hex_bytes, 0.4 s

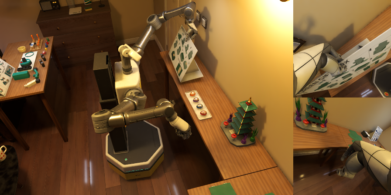R 129 1073 815, 0 100 0, 84 0 -54, 18, tips 15 26 134, 17 75 135, 7 47 80, -11 44 71. L 257 922 1642, -50 87 -7, -86 -50 -13, 0, tips 17 -42 134, 25 -55 136, 6 -55 135, -11 -54 131. Base. Camera 1995, -5 68 73, 100 8 0

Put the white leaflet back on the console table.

800800800800800800D358008008008008008008008008008008008007E974F9098048267BDFFF800800800800800800800800800800800800800800800
